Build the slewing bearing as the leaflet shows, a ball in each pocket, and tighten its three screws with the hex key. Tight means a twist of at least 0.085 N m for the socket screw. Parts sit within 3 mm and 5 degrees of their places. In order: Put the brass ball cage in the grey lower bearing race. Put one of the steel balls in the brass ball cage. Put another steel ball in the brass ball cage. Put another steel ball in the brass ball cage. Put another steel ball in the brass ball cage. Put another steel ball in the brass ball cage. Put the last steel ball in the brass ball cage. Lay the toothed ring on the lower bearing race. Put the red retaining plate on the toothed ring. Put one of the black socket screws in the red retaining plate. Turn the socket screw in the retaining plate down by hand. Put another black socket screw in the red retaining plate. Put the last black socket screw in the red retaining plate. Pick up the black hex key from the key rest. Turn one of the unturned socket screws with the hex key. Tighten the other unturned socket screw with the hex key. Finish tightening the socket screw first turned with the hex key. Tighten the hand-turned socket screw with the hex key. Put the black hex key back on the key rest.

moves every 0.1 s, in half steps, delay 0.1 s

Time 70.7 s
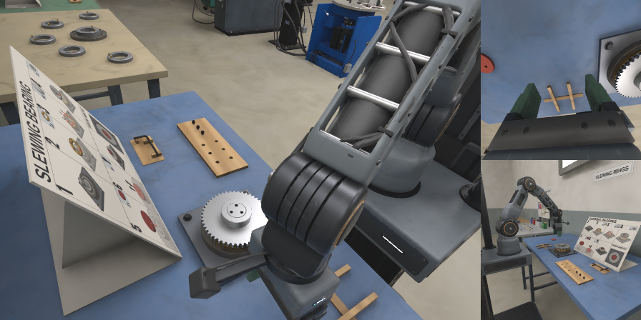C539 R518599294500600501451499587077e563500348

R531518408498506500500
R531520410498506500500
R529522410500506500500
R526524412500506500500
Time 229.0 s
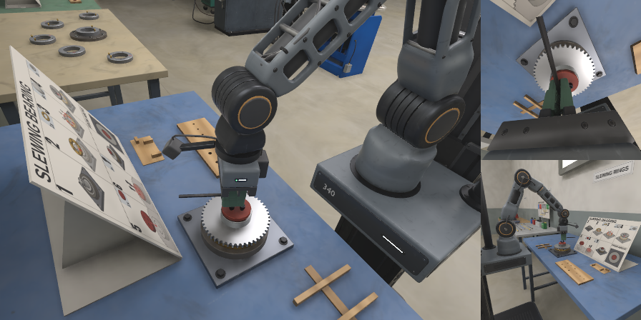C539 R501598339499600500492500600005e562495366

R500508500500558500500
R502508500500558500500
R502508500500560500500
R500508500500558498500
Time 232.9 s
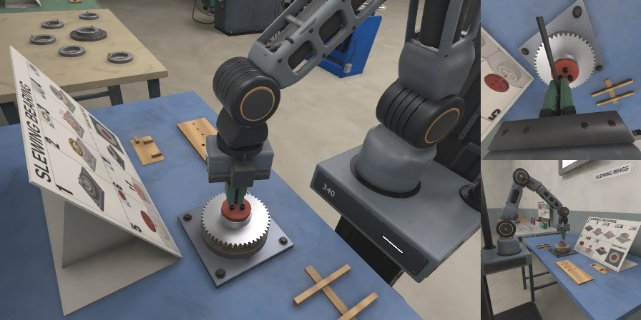C539 R501595339499600500598501522005e564494367

R504500500500462500500
R502498502500460498500
R502498500502460498500
R504500500500462500500
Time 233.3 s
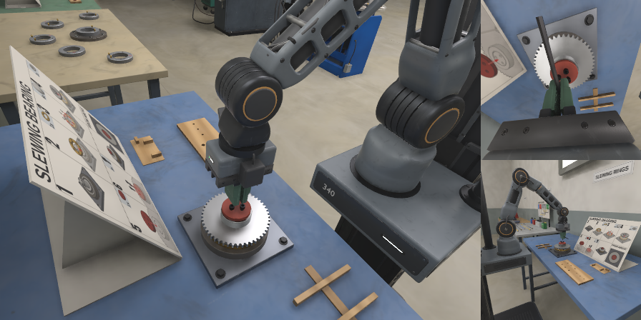C539 R502595339500600500587501549005e564494367

R504500500500462500500
R504500500500460500500
R504500500500460500500
R506500500500460500500
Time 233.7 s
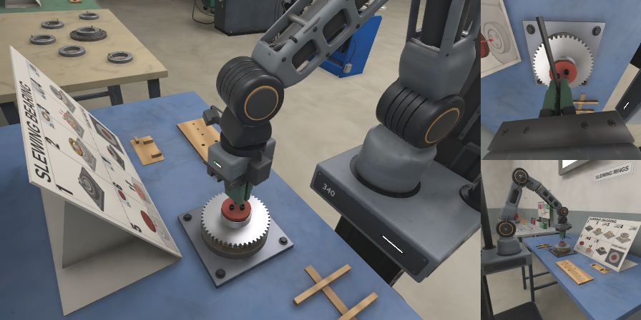C539 R503594339500600500570500572005e565494367

R506500500500462500500
R504502500500462500500
R502500500500460500500
R504500502500460500500
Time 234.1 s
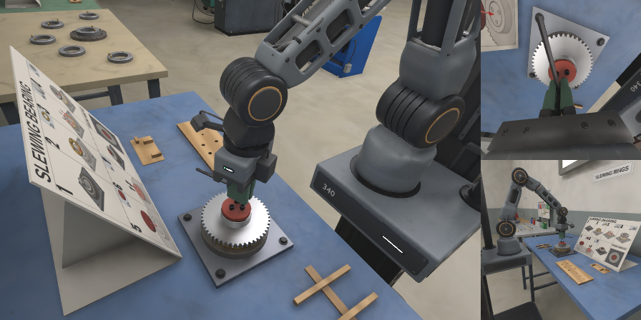C539 R504595339500600500546500589005e565494367

R504500502500462500500
R504500500500462500500
R504500500500460500500
R504500500500460500500
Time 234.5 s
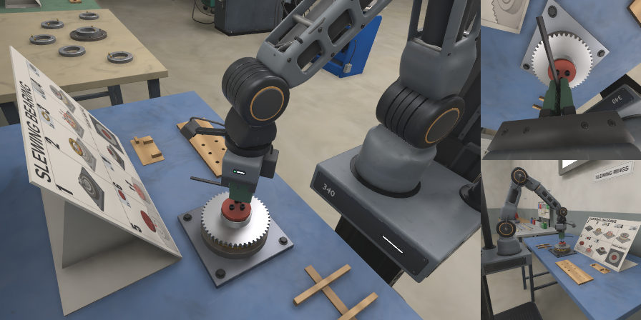C539 R504595339500600500519500598005e566494368

R502500500500462500500
R502500500500462500500
R502498500500460500500
R502498500500460500500
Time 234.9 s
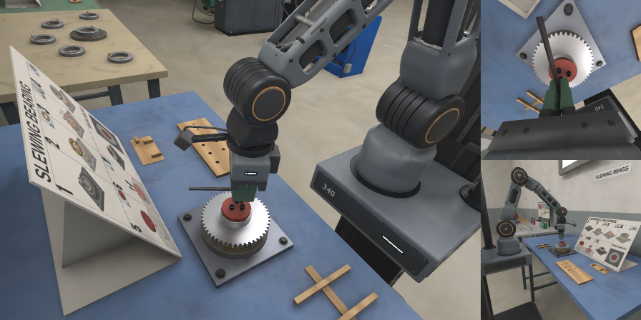C539 R505595339500600500490500600005e566493368

R502500500500460500500
R502500500500462500500
R502498500500466500500
R500498500502472500500
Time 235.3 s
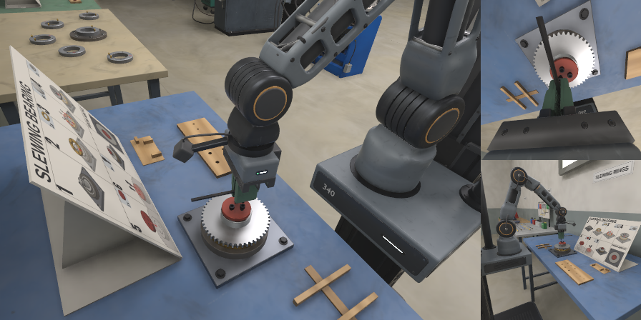C539 R505595339500600499462500593005e567493368

R500500500502478500500
R500502500500484500500
R500502500500490500500
R500500500500494500500
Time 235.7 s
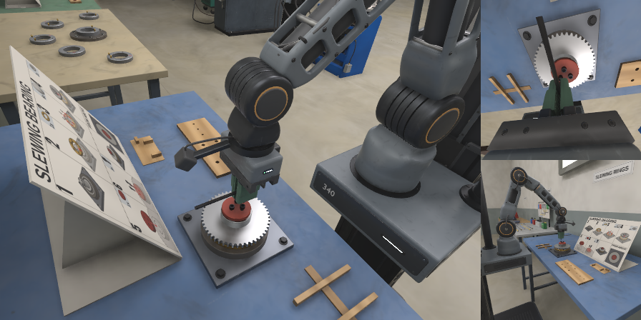C539 R506595339500600500447500585005e567493368

hold
R500500500
hold
hold
hold
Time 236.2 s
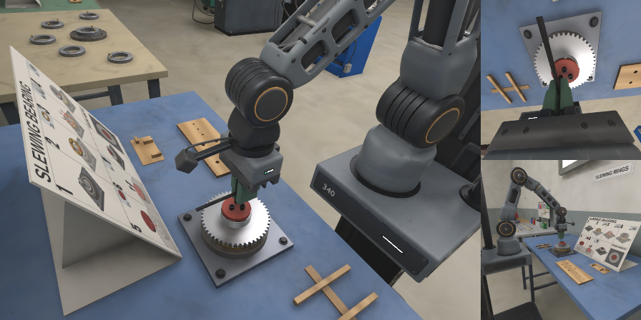C539 R505595339500600500445500583005e567493368

hold
R500502500
R500504500
R500504500
R500504500
hold
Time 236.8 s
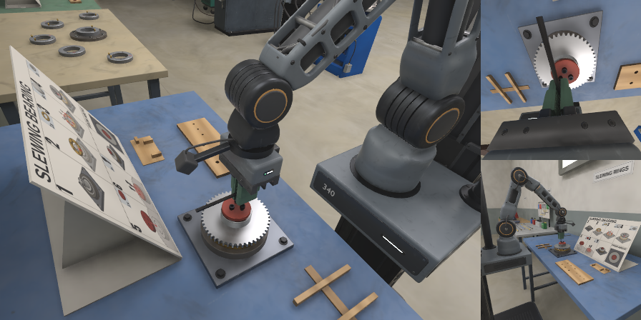C539 R506595339500600500445500583005e566493368

R500502500
R500502500
R500504500
hold
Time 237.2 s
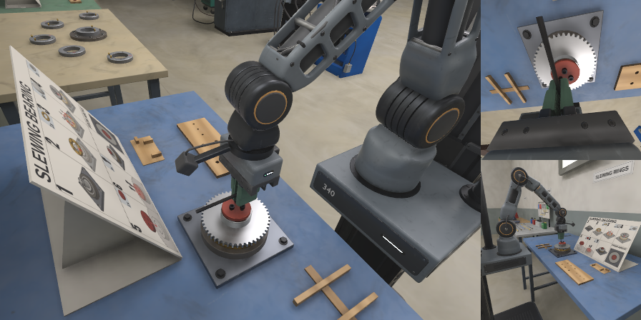C539 R506596339500600500445500583005e566494367

R500504500
hold
R500504500
hold
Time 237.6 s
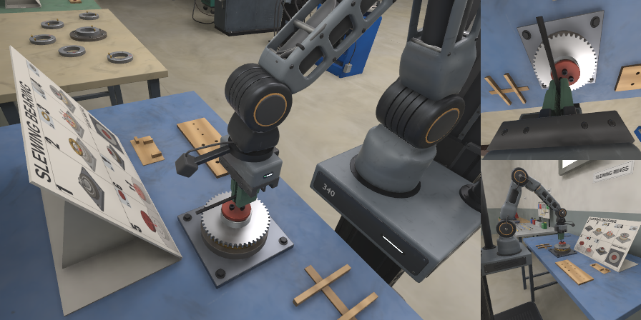C539 R506597339500600500445500583005e566494367

hold
hold
R500500500
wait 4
R500498500
hold
R500496500
R500494500
hold
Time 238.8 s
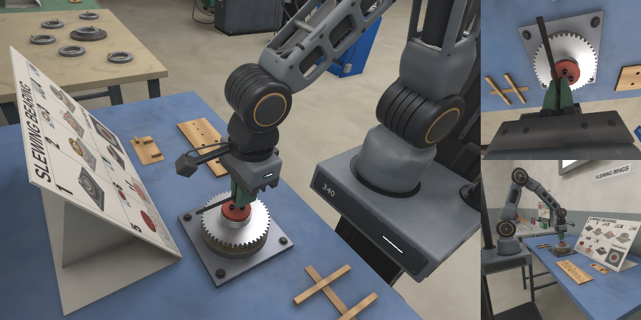C539 R506596339500600500445500583005e566494367

hold
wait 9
R500502500
R500504500
R500506500
